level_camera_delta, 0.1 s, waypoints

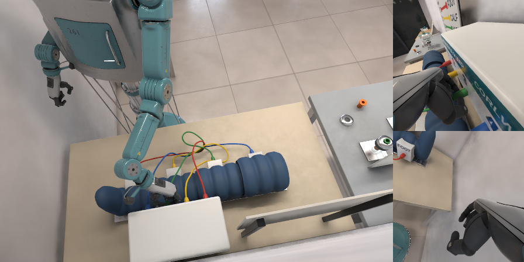R -652 927 642, 7 99 16, -38 17 -91, 16, tips 17 25 106, 17 69 108, 7 44 74. L -169 930 158, -3 89 -45, -98 -11 -15, 3, tips 18 -33 106, 18 -60 108, 6 -44 68. Base. Camera 1928, -6 90 44, 100 7 0

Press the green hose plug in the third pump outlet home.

R500500500500501500501t499500500i500501500m500500500 L500500498500500500497t502482489i504520488m500500498 B500500500
